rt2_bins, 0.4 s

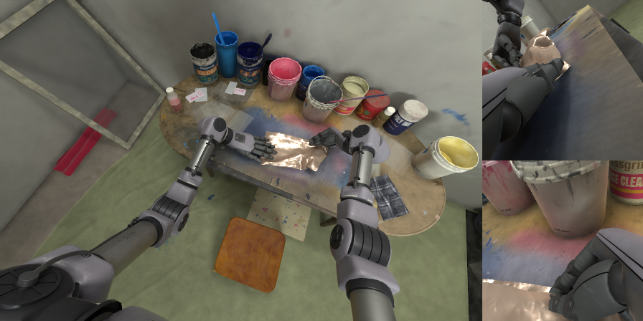R 697 -68 527, -25 68 -68, 96 12 -24, 0, tips 16 40 125, 21 51 126, 5 47 126, -12 43 56, -28 40 51. L 560 143 464, 8 -27 -96, -25 92 -29, 31, tips 55 -104 74, 31 -145 95, 5 -156 99, -20 -146 96, -45 -123 84. Base. Camera 216 25 1198, 39 18 -91, 42 -91 0

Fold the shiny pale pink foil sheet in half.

0 128 128 128 128 128 128 255 128 128 128 128 128 128 128 128 128 128 128 128 128 128 128 120 133 129 128 128 128 213 128 129 128 127 129 130 128 130 129 128 130 129 128 128 128 128 128 128
